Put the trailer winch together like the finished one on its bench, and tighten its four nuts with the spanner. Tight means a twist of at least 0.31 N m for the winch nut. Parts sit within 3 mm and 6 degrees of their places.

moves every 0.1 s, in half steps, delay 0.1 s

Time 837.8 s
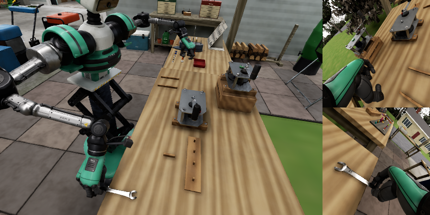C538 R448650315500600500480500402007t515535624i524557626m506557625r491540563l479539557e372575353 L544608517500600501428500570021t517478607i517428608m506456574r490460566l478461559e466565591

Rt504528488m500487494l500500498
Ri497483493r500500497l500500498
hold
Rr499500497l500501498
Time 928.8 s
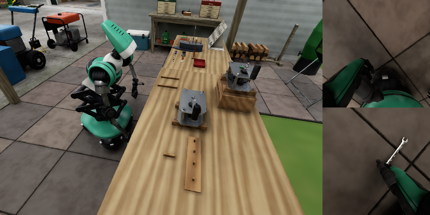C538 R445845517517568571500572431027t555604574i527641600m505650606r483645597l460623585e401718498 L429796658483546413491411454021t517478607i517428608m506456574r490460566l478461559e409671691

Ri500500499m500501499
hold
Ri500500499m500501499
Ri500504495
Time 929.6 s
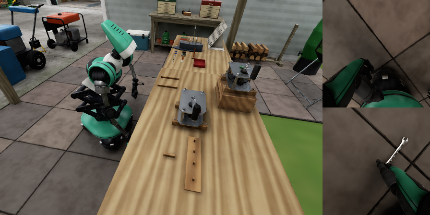C538 R445845518517567572500573431027t555604574i526640601m505652603r483645597l460623585e401718498 L429796658483546413491411454021t517478607i517428608m506456574r490460566l478461559e409671691

hold
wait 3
Rm500500501
R500500500
Rm501500500
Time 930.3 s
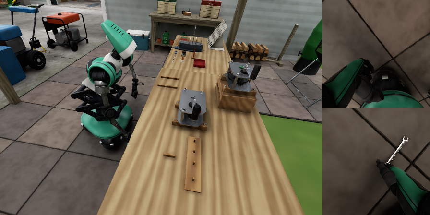C538 R445845518517567572500573431028t555604574i526640601m504654602r483645597l460623585e401718498 L429796658483546413491411454021t517478607i517428608m506456574r490460566l478461559e409671691

Rm500501499
R500502500
Rm500500499
Rm500499500
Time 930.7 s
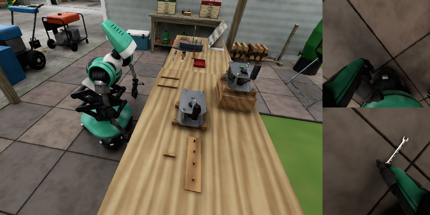C538 R445845518517568572500573431028t555604574i526640601m504654602r483645597l460623585e401718499 L429796658483546413491411454021t517478607i517428608m506456574r490460566l478461559e409671691

hold
R500500500
R500500500
hold
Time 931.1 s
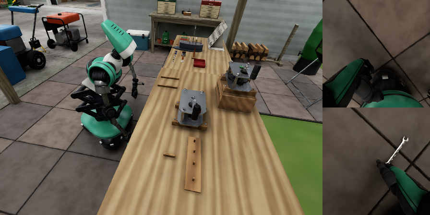C538 R445845518517568571500572431028t555604574i526640601m504653602r483645597l460623585e402718499 L429796658483546413491411454021t517478607i517428608m506456574r490460566l478461559e409671691

R500500502
Rm501501500
R500500500500500500500
hold
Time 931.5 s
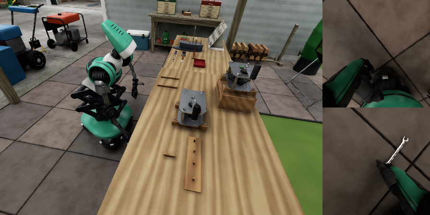C538 R446846517517569570500571430027t555604574i526640601m503652603r483645597l460623585e403718500 L429796658483546413491411454021t517478607i517428608m506456574r490460566l478461559e408671691

R496498501506498499500
R495496503m503502498
Rm504502497
Rm505503496
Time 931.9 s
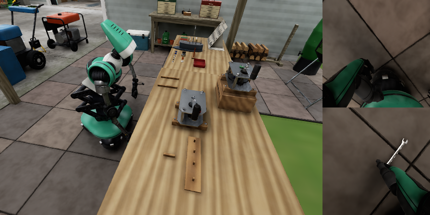C538 R446846517517571569499570428026t555604574i526641601m502650606r483645597l460623585e404718501 L428796658483546413491411454021t517478607i517428608m506456574r490460566l478461559e408671691

hold
R493492507m506506493
R493488505513500496500m507507492
R493484505m507507492
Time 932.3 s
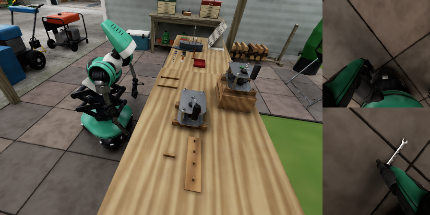C538 R446847517516571568499569428027t555604574i526641601m503651605r483645597l460623585e403718501 L428796658483546413491411454021t517478607i517428608m506456574r490460566l478461559e408671691

R497480506515498497500
R501476508513498496500
R502478509511498496500
R502478509511500498500
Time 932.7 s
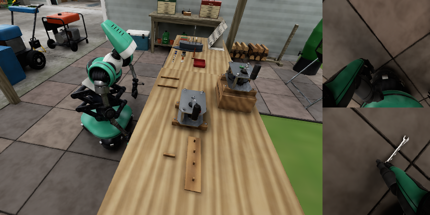C538 R446844518517567572500573432030t555604574i526641601m509657597r483645597l460623585e399718497 L429796658483546413491411454021t517478607i517428608m506456574r490460566l478461559e409671691

R506474511511500498500m499499501
R504472511511500498500m499499502
R506470513513500498500m498498502
R505470515514500499500m497498503
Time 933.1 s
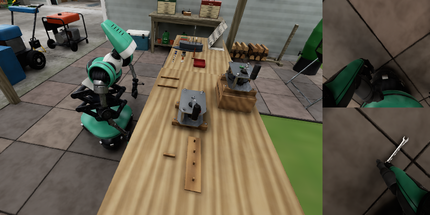C538 R447839520518562577501578437030t555604574i526641601m508657598r483645597l460623585e395717493 L429796658483546413491411454021t517478607i517428608m506456574r490460566l478461559e409671691

R506470513514500499500m497497503
R507470516516500499500m497497503
R507470516517500497500m498498502
R507470518519498497500
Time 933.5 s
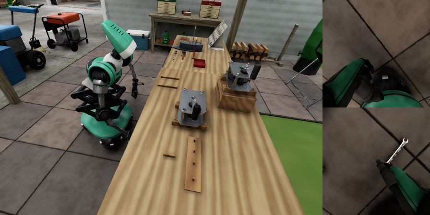C538 R448832523518554582502584445028t555604574i526641601m504654601r483645597l460623585e392716489 L429796658483546413491411454021t517478607i517428608m506456574r490460566l478461559e409671691

R507470516519498497500m500499501
R510470514517500497500
R507470516517500497500
R508470514518500499500m501499501
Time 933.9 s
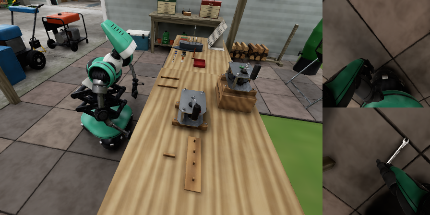C538 R450826527519543589504590456028t555604574i526641600m503653602r483645597l460623585e390715487 L429796658483546413491411454021t517478607i517428608m506456574r490460566l478461559e409671691

R508470514521500498500
R510470514519500497500
R510470514519500497500m501499502
R510470512521500498500
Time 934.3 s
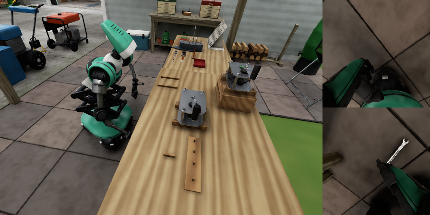C538 R452819530519530593505595468028t555604574i526641600m504653602r483645597l460623585e388714486 L429796658483546413491411454021t517478607i517428608m506456574r490460566l478461559e409671691

R508472514521500498500m501500501
R508474514519500497500
R508476512519500497500m500499501
R508478510519500497500m500497503
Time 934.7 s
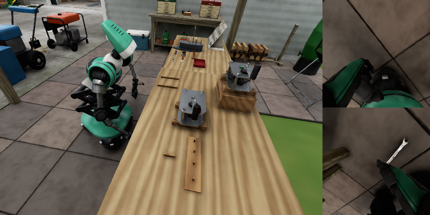C538 R454813533520517597506598481028t555604574i526641600m505653603r483645597l460623585e388715487 L429796658483546413491411454021t517478607i517428608m506456574r490460566l478461559e409671691

R506480509518500499500
R507482507516500499500m499500500
R505486505514500499500m499503497
R505488505513500498500
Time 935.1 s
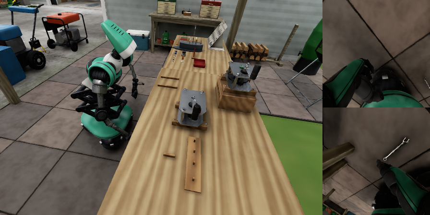C538 R455808535520504598507600494027t555604574i526641600m505651605r483645597l460623585e389715488 L429796658483546413491411454021t517478607i517428608m506456574r490460566l478461559e409671691

R504490503511500498500m500501498
R502492502m500502497
R502496502504500499500m500502497
Rm500502497
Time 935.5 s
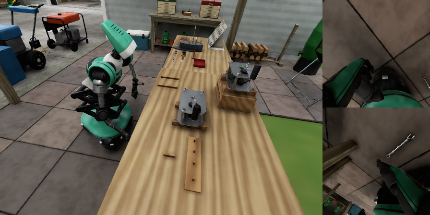C538 R456806535520497598509600501027t555604574i526641600m504652604r483645597l460623585e391716490 L429796658483546413491411454021t517478607i517428608m506456574r490460566l478461559e409671691

R500500500m500501498
Rm500502497
hold
Rm500503496
R498502498498500502500
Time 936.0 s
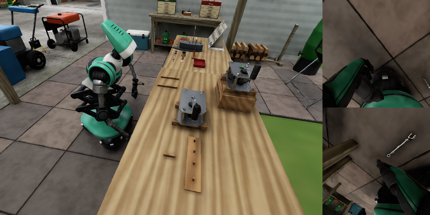C538 R456806536520496598509600502027t555604574i526641600m504651605r483645597l460623585e391716490 L429796658483546413491411454021t517478607i517428608m506456574r490460566l478461559e409671691

R496504497496500501500
R495510495490500500500
R493514493486500501500
R490520490479500502500
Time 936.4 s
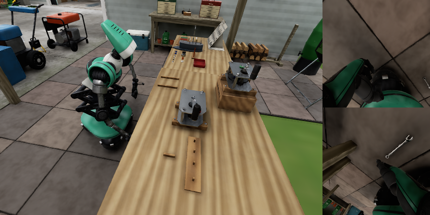C538 R455808535520502598508600496027t555604574i526641600m504651606r483645597l460623585e390716489 L429796658483546413491411454021t517478607i517428608m506456574r490460566l478461559e409671691

R486524487475500504500e489492480
R484528487473500503500
R484530485471500505500
R484534485469500504500i500500499
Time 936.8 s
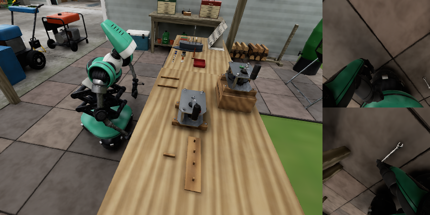C538 R453813532520518596506598480027t555604574i526641600m504651606r483645597l460623585e388714486 L429796658483546413491411454021t517478607i517428608m506456574r490460566l478461559e408671691

R485534481469500502500
R485538481471500503500i500500499
R486542477471500505500i501504495
R486548475469500504500
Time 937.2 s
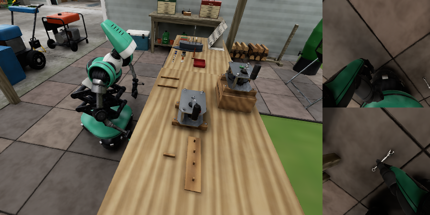C538 R449823527519541589503590457026t555604574i526639603m504651606r483645597l460623585e388714484 L429796658483546413491411454021t517478607i517428608m506456574r490460566l478461559e408671691

R487550473469500502500
R486552475471500503500
R488550475473500503500
R491542480475500504500
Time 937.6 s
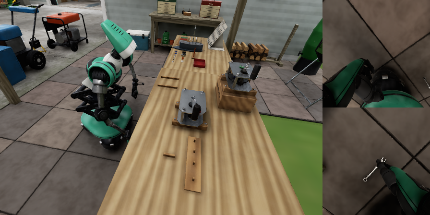C538 R446833522518557580502581442026t555604574i527640601m504651606r483645597l460623585e390715487 L429796658483546413491411454021t517478607i517428608m506456574r490460566l478461559e408671691

R493532484481500503500
R494522489487502502500
R495514493492502501500
hold
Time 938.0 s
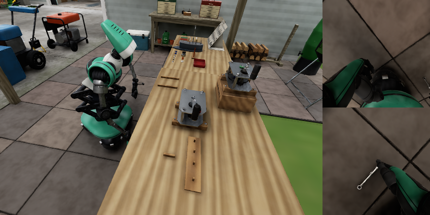C538 R445840519517566573501574433026t555604574i527640601m504651606r483645597l460623585e393717493 L429796658483546413491411454021t517478607i517428608m506456574r490460566l478461559e408671691

R500502500498500502500
hold
hold
B500501500
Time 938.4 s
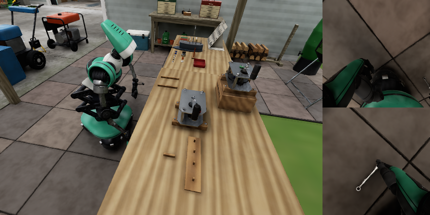C538 R445840519517568572500573431026t555604574i527640601m504651606r483645597l460623585e394717494 L429796658483546413491411454021t517478607i517428608m506456574r490460566l478461559e408671691

R500498500 B501508500
B503522500
B505537500
Ri500503496 B506549500
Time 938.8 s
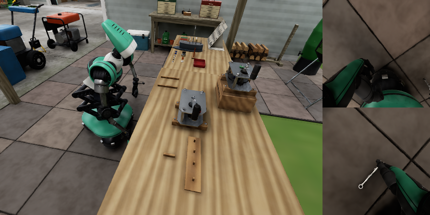C538 R447840524517567572500573432027t555604574i527640601m504651606r483645597l460623585e395717497 L430796664483547413491412454021t517478607i517428608m506456574r490460566l478461559e410671694

B507557500
B507560500
B507557501
B507550501
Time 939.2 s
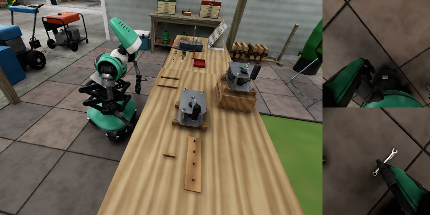C538 R454840547517568572500573431027t555604574i526641601m504651606r483645597l460623585e402717518 L438796686483546413491411454021t517478607i517428608m506456574r490460566l478461559e417671715

B505539500
B503524500
hold
hold
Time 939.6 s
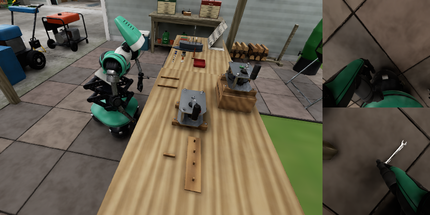C538 R459840560517568572500573431027t555604574i526641601m504651606r483645597l460623585e407717534 L442796699483546413492411455021t517478607i517428608m506456574r490460566l478461559e422671731

hold
hold
hold
hold
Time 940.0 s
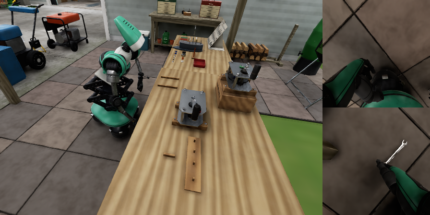C538 R459840560517568572500573431027t555604574i526641601m504651606r483645597l460623585e407717534 L442796699483546413492411454021t517478607i517428608m506456574r490460566l478461559e422671731

hold
R502506500
R502510500
R502512500
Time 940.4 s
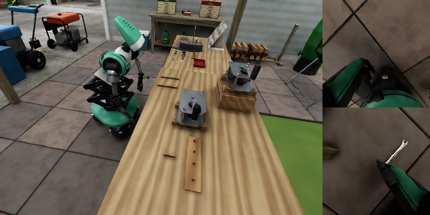C538 R459841560517567572500573432027t555604574i526641601m504651606r483645597l460623585e409717535 L442796699483546413492411454021t517478607i517428608m506456574r490460566l478461559e422671731

R500510498
R502506500
hold
R498502500
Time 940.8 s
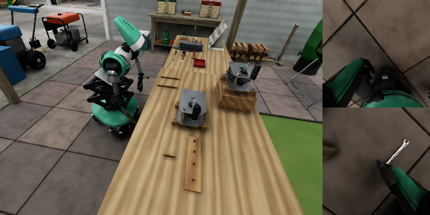C538 R459843560517567572500573432027t555604574i526641601m504651606r483645597l460623585e411718537 L442796699483546413491411454021t517478607i517428608m506456574r490460566l478461559e422671731

hold
R500500500
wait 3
R500500500
hold
R500502500
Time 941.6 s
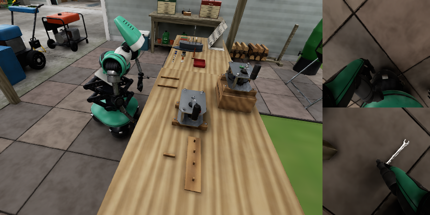C538 R459843560517568572500573431027t555604574i526641600m504651606r483645597l460623585e411718537 L442796699483546413491411454021t517478607i517428608m506456574r490460566l478461559e422671731

hold
R500502500
R500502500
hold
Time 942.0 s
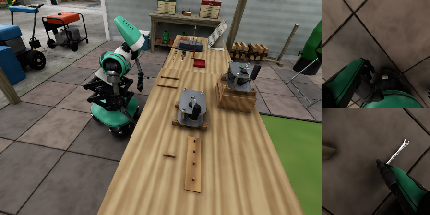C538 R459843560517568572500573431027t555604574i526641600m504651606r483645597l460623585e412718538 L442796699483546413491411454021t517478607i517428608m506456574r490460566l478461559e422671731

R502502500
hold
R500502500m501503496
R500502500m501503495
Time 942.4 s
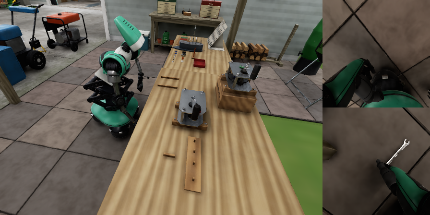C538 R459844560517568572500573431027t555604574i526641600m504651605r483645597l460623585e413718538 L442796699483546413491411454021t517478607i517428608m506456574r490460566l478461559e422671731

R500502502m501503495
R500502502m501503495
Rm501503494
R500500500m500503494
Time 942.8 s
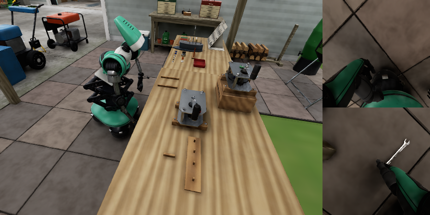C538 R459844560517568572500573431027t555604574i526641600m504652604r483645597l460623585e414718539 L442796699483546413491411454021t517478607i517428608m506456574r490460566l478461559e422671731

R500500500m500503494
R500502500m501504492
Rm501504491
Rm501504491
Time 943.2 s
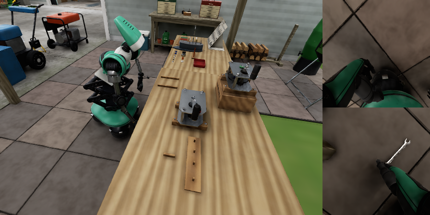C538 R459845560517568572500573431028t555604574i526641600m505654601r483645597l460623585e414718540 L442796699483546413491411454021t517478607i517428608m506456574r490460566l478461559e422671731

R500500500m500505491
Rm500502498
Rm500500501
Rm499498503
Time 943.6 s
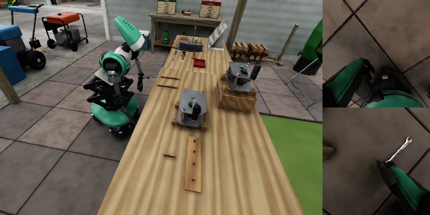C538 R459845560517568572500573431031t555604574i526641600m505658593r483645597l460623585e415718540 L442796699483546413491411454021t517478607i517428608m506456574r490460566l478461559e422671731

R500500498m499498504
R499498496m499498504
R499498496m500498504
R497498493m500498504
